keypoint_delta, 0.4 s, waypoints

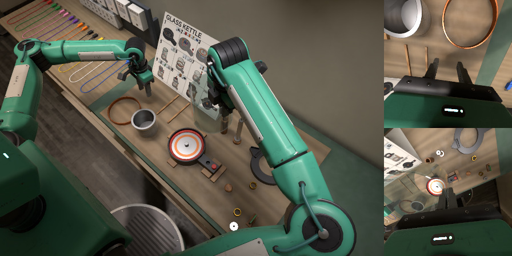R 60 593 405, 2 100 0, 49 -1 -87, 4. L -252 820 683, -5 99 -10, -68 4 73, 46. Base. Camera 916, -5 86 51, 100 6 0

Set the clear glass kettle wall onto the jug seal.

R448530485500499500496500508 L456516529487499473511500502 B500500500
